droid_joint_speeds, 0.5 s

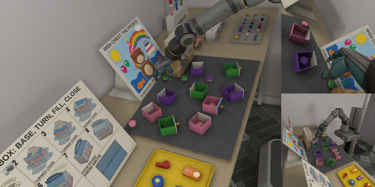R joints -14 51 7 67 -26 29 19, 647 178 86, 0 -12 -99, 97 25 -3, 23, tips 12 15 105, 13 64 105, 5 36 62. Torso joints 530. Base. Camera 311 948 677, 41 -68 -61, -91 -38 -19

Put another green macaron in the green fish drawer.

[-0.15, 0.30, -0.38, -0.44, -0.14, 0.35, 0.36, 0.68, 0.000, -0.004, 0.000, 0.000, 0.002, 0.000, 0.000, 0.000, 0.000, 0.000, 0.000, 0.000, 0.000]
